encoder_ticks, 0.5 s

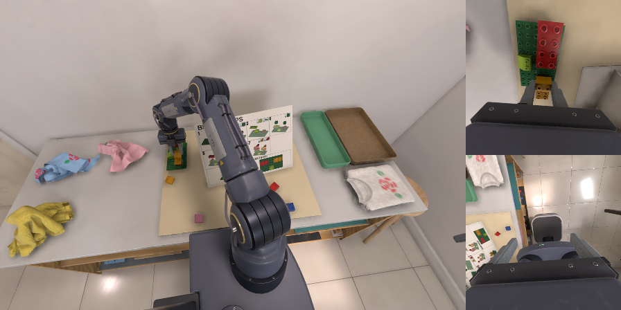R joints -32 28 22 77 -22 94 55, 375 32 485, 0 0 -100, 0 -100 0, 110. L joints 109 52 -20 63 24 60 -42, -204 645 82, -1 -18 -98, 100 -2 0, 30. Torso joints 589. Base. Head 82 55. Camera -20 74 832, 8 57 -82, 99 -14 0
1687,2368,2300,2919,1796,3113,2672,110,3283,2636,1816,2768,2321,2730,1568,30,589,0,0,2048,2981,2675

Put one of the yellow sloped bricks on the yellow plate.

1687,2369,2300,2920,1796,3112,2672,110,3283,2640,1816,2763,2321,2730,1570,49,589,0,0,2048,2980,2674
